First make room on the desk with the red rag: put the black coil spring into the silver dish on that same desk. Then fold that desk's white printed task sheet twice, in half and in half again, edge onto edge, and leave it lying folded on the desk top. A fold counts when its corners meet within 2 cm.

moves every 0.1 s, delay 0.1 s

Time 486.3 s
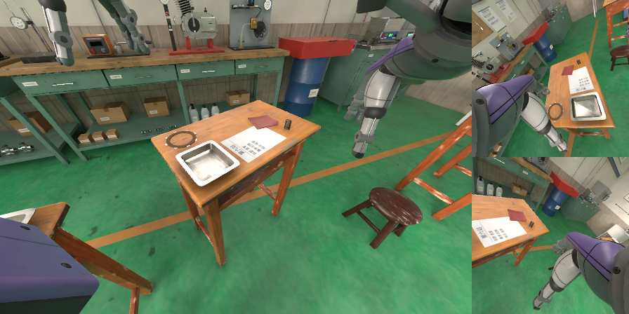C541 R549537307500600500543500590096t515488623i521606624m504606625r487607622e599506242 L450511323500600500457500410096t515512623i521394624m504394625r487393622e384506275 E526542

hold
L499500501
L497500504500499498500
L493501509500497496500
L489503516500495493500
L485506523500493490500e496522505
L482509530500492487500e495529505
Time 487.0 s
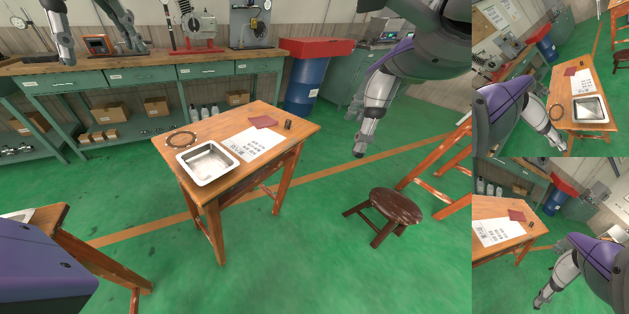C541 R549537307500600500543500590096t515488623i521606624m504606625r487607622e599506242 L448511326506600500460502408096t515512623i521394624m504394625r487393622e383510276 E526542

L479514536500490486500e497536509
L479520541499490485500
L483528545498490485500e504543516
L488537550496490485500e510547519
L498544553495490486500e519548526
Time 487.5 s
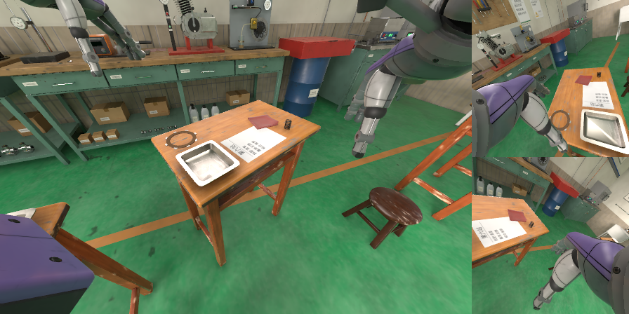C541 R549537307500600500543500590096t515488623i521606624m504606625r487607622e599506242 L439519345531595501477509403096t515512623i521394624m504394625r487393622e383529281 E525542

L511549553495492488500e527547530
L526554554495494490500e535545533
L541555551495496493500e543539534
L558553547495499496500e550532535
L572547540497501500500e556524534
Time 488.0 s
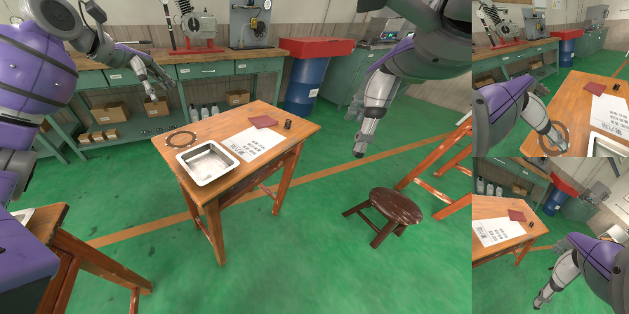C541 R549537307500600500543500590096t515488623i521606624m504606625r487607622e599506242 L448545372550587496491501400096t515512623i521394624m504394625r487393622e398551297 E526542

L584541533499503503500
L593532525501506506500
L596523517504507509500
L596514509508508512500
L591505502511509513500e561487515
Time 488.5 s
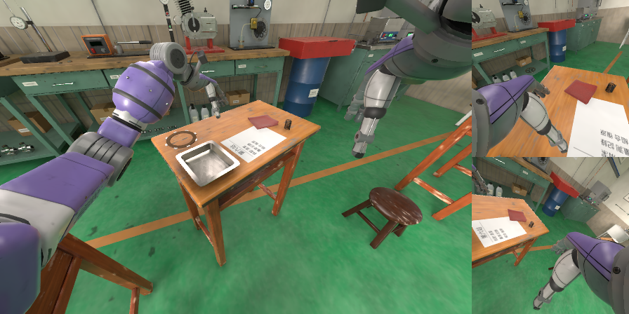C541 R549537307500600500543500590096t515488623i521606624m504606625r487607622e599506242 L490564388543590490483498402096t515512623i521394624m504394625r487393622e431558313 E526542

L585498497512509513500e557482511
L575492494513508513500e552481506
L566489491514508512500e547483502
L558486490514507511500e541483499
L545486491513505509500e532485498
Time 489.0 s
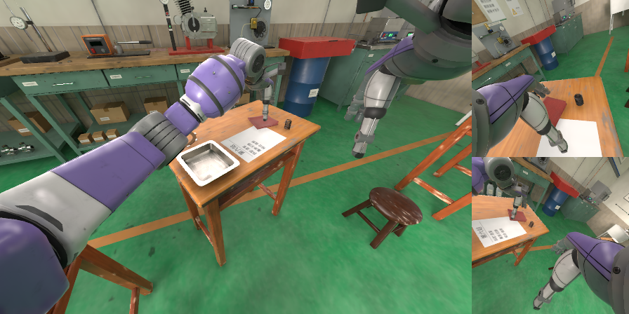C541 R549537307500600500543500590096t515488623i521606624m504606625r487607622e599506242 L531564387521598504466511406096t515512623i521394624m504394625r487393622e460550318 E526542

L535487492511504507500e525487497
L525490494508504505500
L515494496505502503500
L506498498
hold
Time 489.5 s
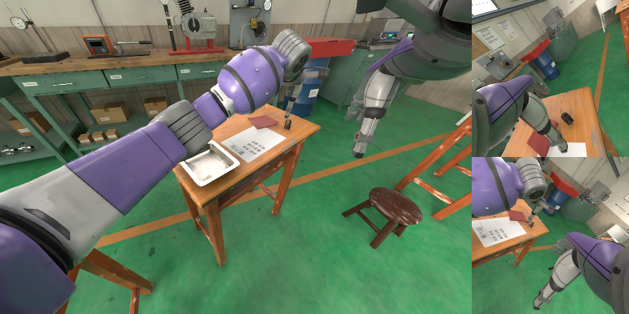C541 R549537307500600500543500590096t515488623i521606624m504606625r487607622e599506242 L548558384510598520458522412096t515512623i521394624m504394625r487393622e472544316 E526542

L500499500
hold
Lt500499500i500501500m500502500r500502500
L501505503t500493501i500507501m500507500r500507500
L503511507t500488501i500512501m500512500r500512500
L505518510t500485501i500514501m500512500r500512500
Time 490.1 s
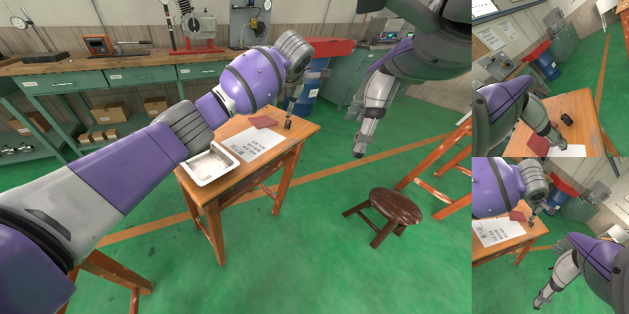C541 R549537307500600500543500590096t515488623i521606624m504606625r487607622e599506242 L548559384510597520458522412093t515507624i521400625m504399625r488398622e473544316 E526542

L506521512t500487500i500512500m500512500r500512500
L506524512t500489500i500510500m500512500r500512500
L506524512t500492500i500504500m500503500r500507500
L505526510t500498500m500501500r500501500
L503525507t500498500i500501500m500501500r500501500
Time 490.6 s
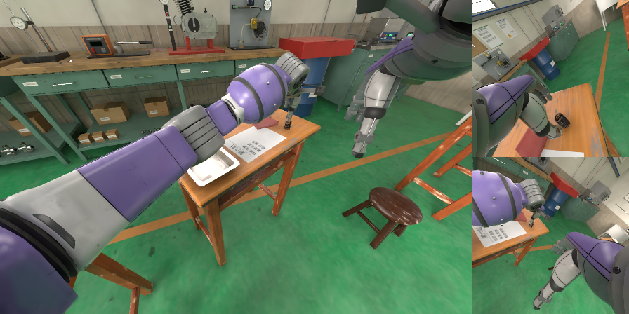C541 R549537307500600500543500590096t515488623i521606624m504606625r487607622e599506242 L551571391510598520458522412060t515489624i521415626m504414625r488415622e478545314 E526542

L501522504t500487499i500508500m500506500
L501519502t499500500i500502500m500503500r500502500
L501515500t500503500
L500512499
L500506500
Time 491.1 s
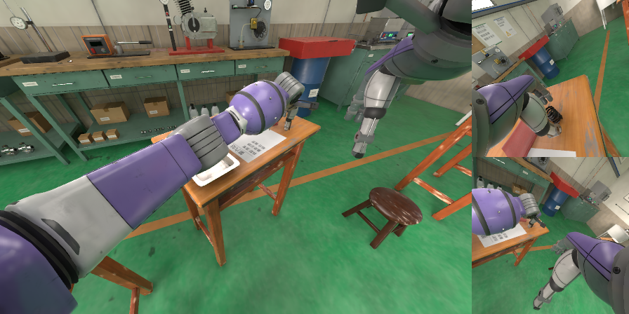C541 R549537307500600500543500590096t515488623i521606624m504606625r487607622e599506242 L552581392510598520458522412055t515488624i521418626m504417625r488416622e480549312 E526542

hold
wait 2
Lt500495500i500504500m500505500r500504500
Lt500490500i500510500m500510500r500510500
Lt500488500i500512500m500512500r500512500
Lt500489500i500513500m500512500r500512500
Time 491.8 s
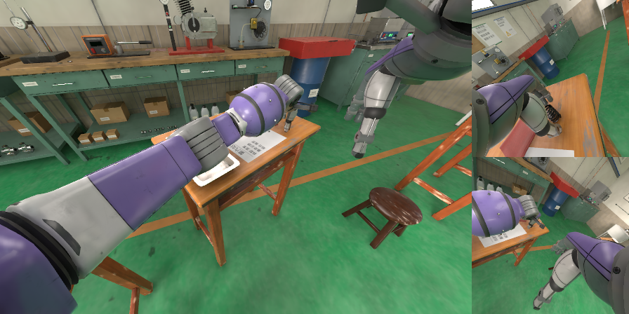C541 R549537307500600500543500590096t515488623i521606624m504606625r487607622e599506242 L552582392510597520458522412048t515485624i521422626m504422625r488421622e480550312 E526542

Lt500490500i500513500m500512500r500512500
Lt500490500i500512500m500512500r500512500
Lt500490500i500507500m500506500r500506500
Lt500499499i500504499m500501499r500506500
Lt501491497i499507497m500502498r500505500
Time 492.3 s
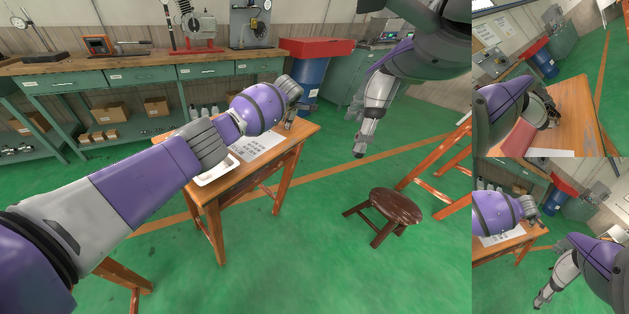C541 R549537307500600500543500590096t515488623i521606624m504606625r487607622e599506242 L552582392510597520458522412020t515473625i521438627m504437626r488439622e480550312 E526542

Lt501483494i499511496m500505497
L500501500t502479493i499511496m500505498
Lt501486496i500507498
Lt501488497
hold
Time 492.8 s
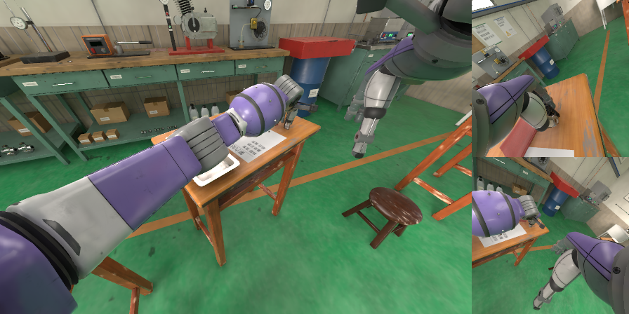C541 R549537307500600500543500590096t515488623i521606624m504606625r487607622e599506242 L552582392510597520458522412017t515470624i521440625m504437625r488444622e480550312 E526542

hold
L500485500
L499470499
L492458494500501500500t501486496i499508497
L483461488500502500500e474494511
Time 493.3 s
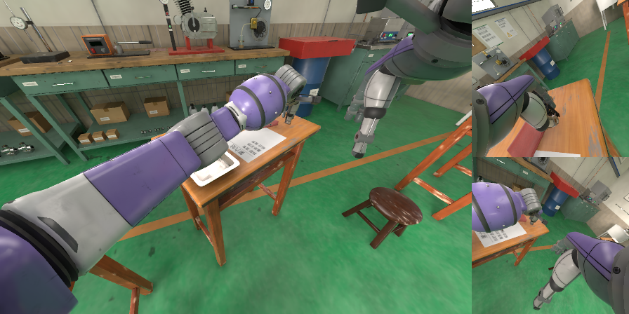C541 R549537307500600500543500590096t515488623i521606624m504606625r487607622e599506242 L552574391510597520458522412017t515471624i521440625m504437625r488444622e480547313 E526542

L471472480500503500500t501485495m501506498e459505512
L462486473499503501500t501483495i499509497e448515508
L456495469498504501500t501482494m501507497
L456499469498504501500
L456500468498504501500i499510496
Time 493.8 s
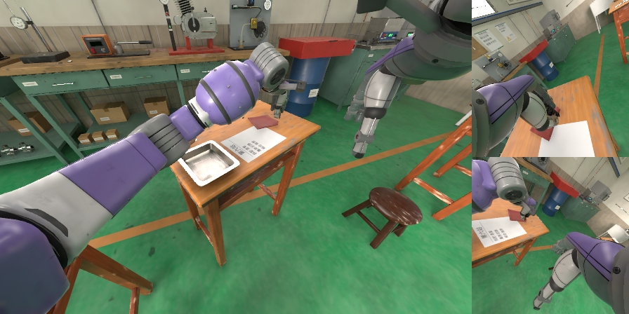C541 R549537307500600500543500590096t515488623i521606624m504606625r487607622e599506242 L535564379510598520453522414016t515470624i521440625m504437625r488444622e459551317 E526542

L455500467498504501500
L456499468498504501500
L456499468498503501500e450503490
L457499469498503501500
L456499469498504501500
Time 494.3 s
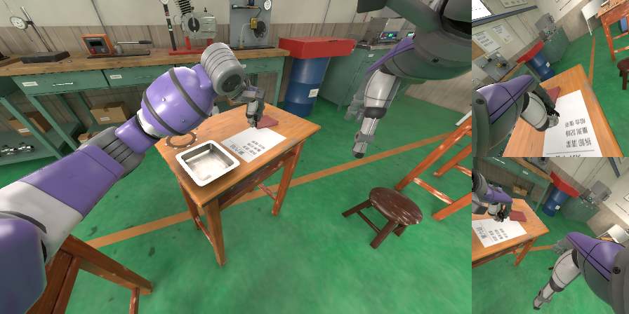C541 R549537307500600500543500590096t515488623i521606624m504606625r487607622e599506242 L512563362510598518448521417016t515470624i521440625m504437625r488444622e433557314 E526542

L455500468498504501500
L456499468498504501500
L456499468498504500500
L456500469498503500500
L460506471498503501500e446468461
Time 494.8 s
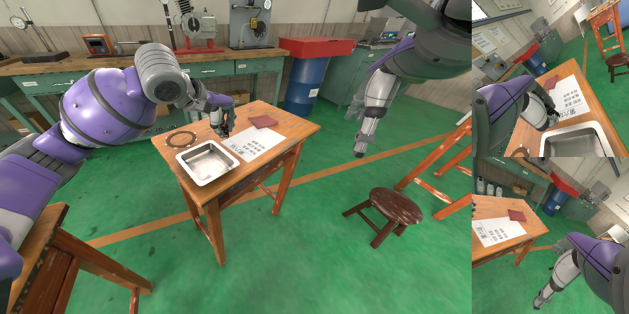C541 R549537307500600500543500590096t515488623i521606624m504606625r487607622e599506242 L489562346511598516442519421016t515470624i521440625m504437625r488444622e406554303 E525542

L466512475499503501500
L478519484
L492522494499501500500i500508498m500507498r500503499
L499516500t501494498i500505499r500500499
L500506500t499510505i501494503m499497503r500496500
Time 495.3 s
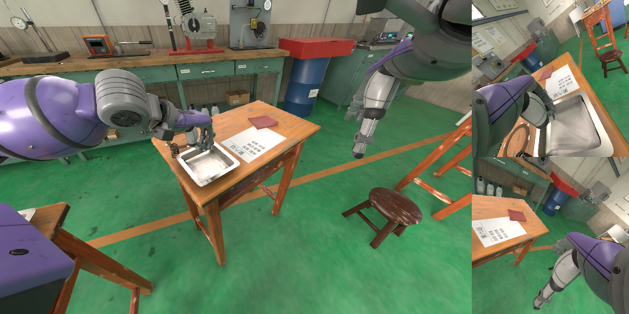C541 R549537307500600500543500590096t515488623i521606624m504606625r487607622e599506242 L477571337511598514439518423000t516457620i520447623m504444623r488445621e387539287 E526542

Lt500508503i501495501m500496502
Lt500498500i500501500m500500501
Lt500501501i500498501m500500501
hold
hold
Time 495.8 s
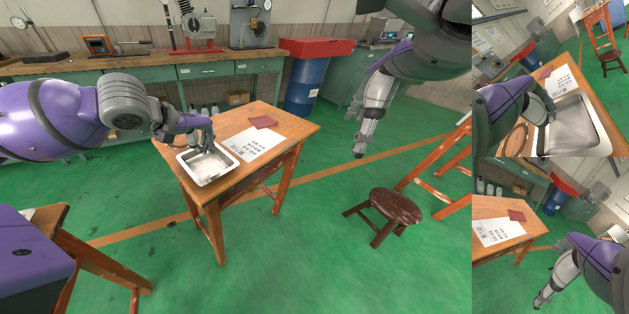C541 R549537307500600500543500590096t515488623i521606624m504606625r487607622e599506242 L477571337511598514439518422004t515462623i521443625m504442625r487441622e387539287 E526542

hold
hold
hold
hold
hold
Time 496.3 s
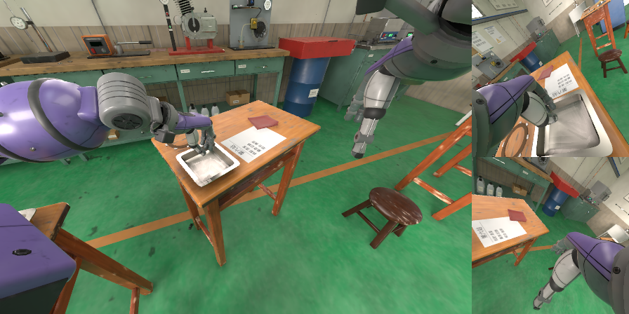C541 R549537307500600500543500590096t515488623i521606624m504606625r487607622e599506242 L477571337511598514439518422008t515464624i521442626m504442626r487441622e387539287 E526542

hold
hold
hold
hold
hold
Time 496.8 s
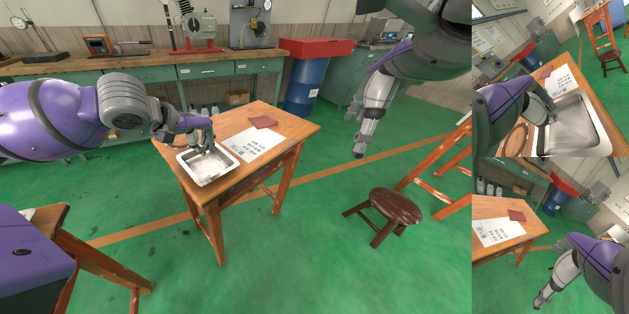C541 R549537307500600500543500590096t515488623i521606624m504606625r487607622e599506242 L477571337511598514439518422008t515464624i521442626m504442626r487441622e387539287 E526542

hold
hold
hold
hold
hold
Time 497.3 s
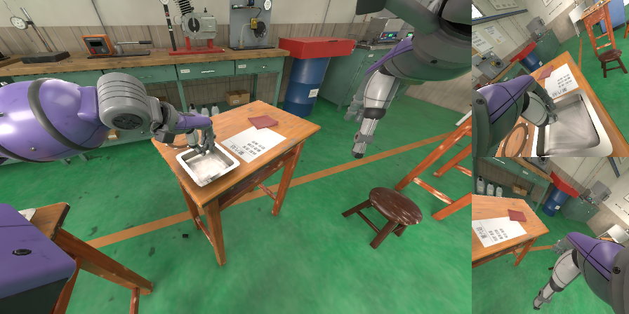C541 R549537307500600500543500590096t515488623i521606624m504606625r487607622e599506242 L477571337511598514439518422008t515464624i521442626m504442626r487441622e387539287 E526542

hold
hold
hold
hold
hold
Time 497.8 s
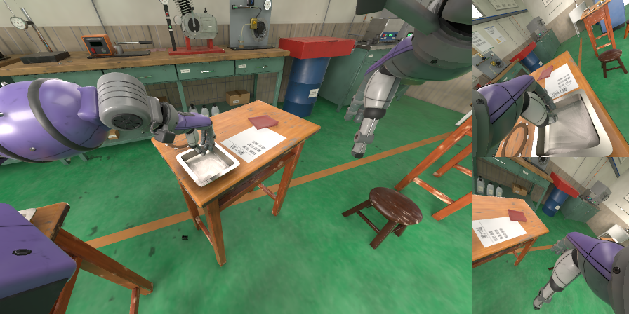C541 R549537307500600500543500590096t515488623i521606624m504606625r487607622e599506242 L477571337511598514439518422008t515464624i521442626m504442626r487441622e387539287 E526542

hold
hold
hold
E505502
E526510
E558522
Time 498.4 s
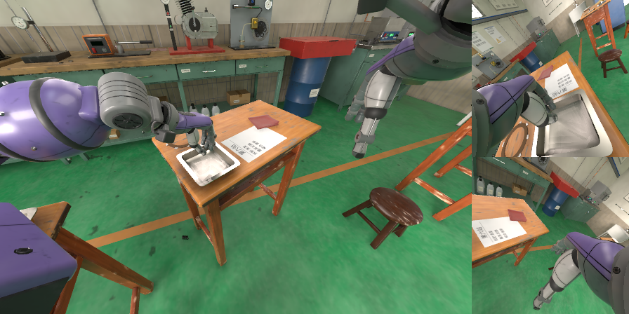C542 R550537307500600500544500590096t515488623i521606624m504606625r487607622e599506241 L478571338511598514439518423008t515464624i521442626m504442626r487441622e387539288 E526542

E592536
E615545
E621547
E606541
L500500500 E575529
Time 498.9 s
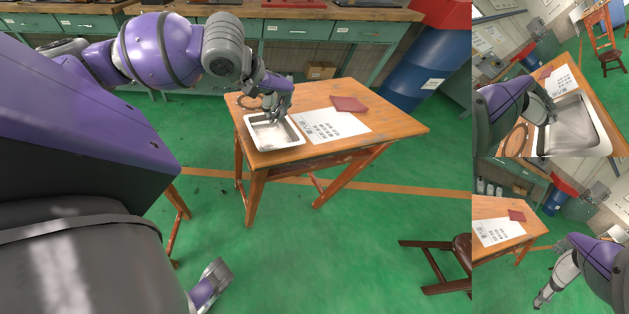C553 R580533275500600500581500558096t515488623i521606624m504606625r487607622e592502194 L532567336516598507410518461008t515464624i521442626m504442626r487441622e428535335 E554553

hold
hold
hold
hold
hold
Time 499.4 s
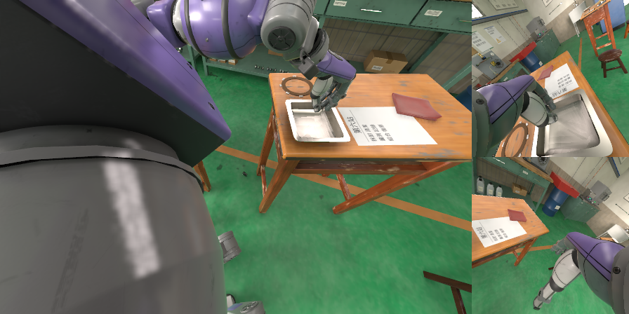C557 R587532259500600500591500541096t515488623i521606624m504606625r487607622e583501177 L552566328517598504404518480008t515464624i521442626m504442626r487441622e450534348 E566557

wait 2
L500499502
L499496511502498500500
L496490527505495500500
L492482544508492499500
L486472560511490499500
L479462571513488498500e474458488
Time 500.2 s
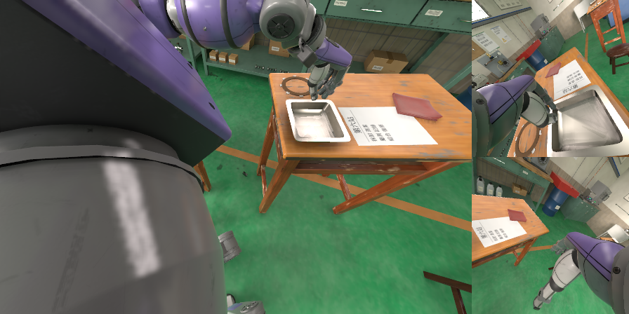C557 R587532259500600500591500541096t515488623i521606624m504606625r487607622e583501177 L550562339517598511405520475008t515464624i521442626m504442626r488441622e446528347 E566557

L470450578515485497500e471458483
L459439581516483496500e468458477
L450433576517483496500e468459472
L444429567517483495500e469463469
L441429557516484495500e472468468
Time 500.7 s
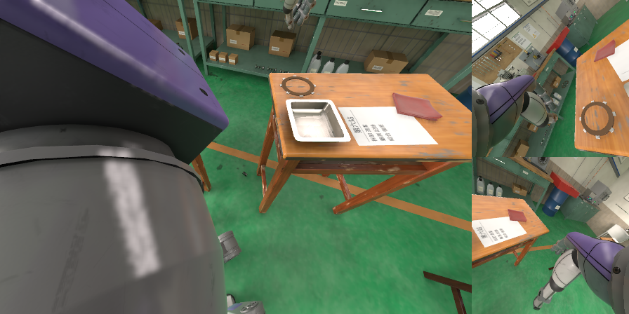C557 R587532259500600500591500541096t515488623i521606624m504606625r487607622e583501177 L533535379515590540415533458008t515464624i521441626m504442626r488441622e431506338 E566557

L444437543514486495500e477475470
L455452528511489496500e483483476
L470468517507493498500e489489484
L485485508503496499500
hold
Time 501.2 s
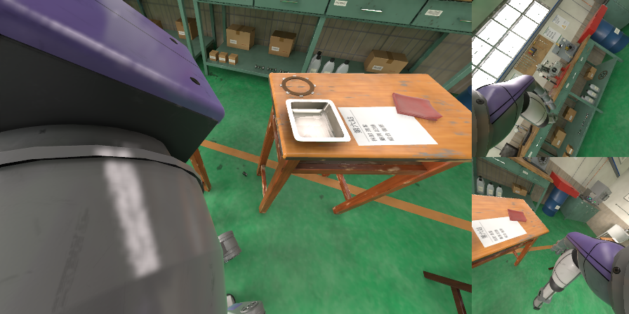C557 R587532259500600500591500541096t515488623i521606624m504606625r487607622e583501177 L508505401511578562429549450008t515464624i521441626m504442626r488441622e420494324 E566557

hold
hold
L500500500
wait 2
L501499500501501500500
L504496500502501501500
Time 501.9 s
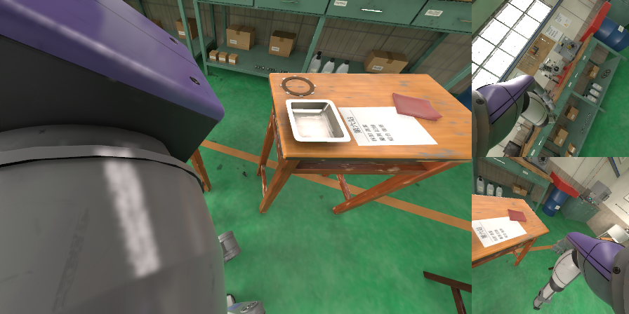C557 R587532259500600500591500541096t515488623i521606624m504606625r487607622e583501177 L507505401510578562430550449008t515464624i521441626m504442626r488441622e420494324 E566557

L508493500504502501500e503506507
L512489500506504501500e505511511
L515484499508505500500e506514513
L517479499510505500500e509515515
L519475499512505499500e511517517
